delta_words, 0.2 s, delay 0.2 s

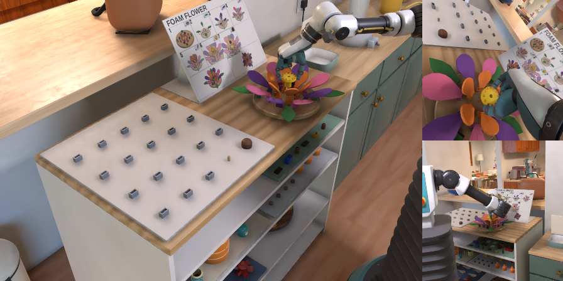R 243 670 1265, -1 100 -1, -100 -1 -2, 29, tips 15 16 124, 15 74 126, 7 45 63, -10 43 56, -22 42 51. Base. Camera 774, -1 59 81, 100 2 0

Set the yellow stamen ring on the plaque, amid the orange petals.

R right 1 down 18 away 1 tipnear 1 cw 1 close 15t501515498i502484497m500499500r500500499l501499501 B500500500
